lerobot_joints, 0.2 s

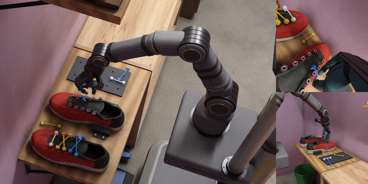R joints -4 25 1 101 1 38 -3, 503 54 112, -35 -4 -93, 93 12 -35, 6, tips 13 26 104, 13 53 105, 5 37 62. Torso joints 458. Base. Camera 217 901 1515, 7 -54 -84, -95 -30 11
{"j1.pos": -3.7, "j2.pos": 25.4, "j3.pos": 1.5, "j4.pos": 100.7, "j5.pos": 0.6, "j6.pos": 37.7, "j7.pos": -3.0, "grip.pos": 8, "thumb_x.pos": 12.7, "thumb_y.pos": 25.8, "thumb_z.pos": 104.2, "index_x.pos": 12.9, "index_y.pos": 53.0, "index_z.pos": 105.4, "middle_x.pos": 5.3, "middle_y.pos": 36.7, "middle_z.pos": 62.4, "t1.pos": 458.1, "forward.pos": 0.0, "left.pos": 0.0, "turn_left.pos": 0.0}

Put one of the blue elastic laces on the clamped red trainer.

{"j1.pos": -6.2, "j2.pos": 28.2, "j3.pos": -0.7, "j4.pos": 98.6, "j5.pos": -0.7, "j6.pos": 38.1, "j7.pos": 3.7, "grip.pos": 8, "thumb_x.pos": 12.5, "thumb_y.pos": 25.2, "thumb_z.pos": 105.0, "index_x.pos": 12.8, "index_y.pos": 53.8, "index_z.pos": 105.2, "middle_x.pos": 5.3, "middle_y.pos": 36.8, "middle_z.pos": 62.1, "t1.pos": 458.1, "forward.pos": 0.0, "left.pos": 0.2, "turn_left.pos": 0.0}
